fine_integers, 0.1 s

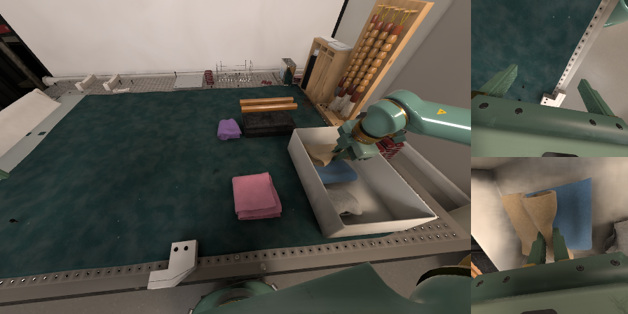R 438 -430 885, 24 -2 -97, -96 12 -24, 13. L 387 392 1033, 5 0 -100, -100 -1 -5, 106. Base. Camera 175 -18 1288, 63 -15 -76, -22 -97 0
43809,-42986,88485,-19598,22261,-2647,1292,38687,39249,103293,-22127,21821,-550,10559,0,0,0

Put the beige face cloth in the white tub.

42780,-42852,87421,-19276,21898,-3261,754,38708,39259,103283,-22125,21819,-550,10559,0,-1,2
